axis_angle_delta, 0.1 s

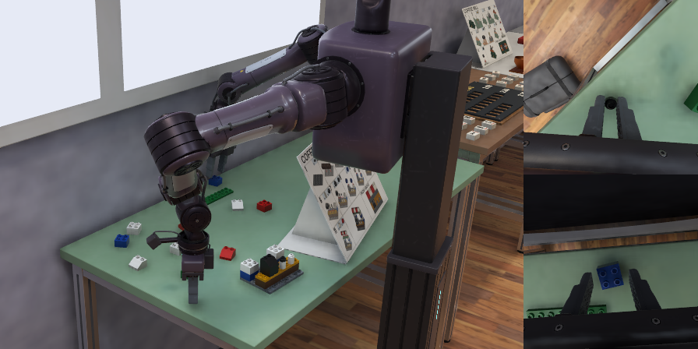R 609 -332 44, 18 -3 -98, -19 -98 0, 45. L 327 269 23, 0 0 -100, 50 -87 0, 15. Base. Camera -377 1435 917, 39 -83 -40, -90 -44 4

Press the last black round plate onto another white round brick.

right position: 0.0 0.0 0.0
left position: -1.3 -2.1 2.7; rotation: -0.01 0.04 1.00 1.5; gripper: 0.0
base: 0.0 0.0 0.0
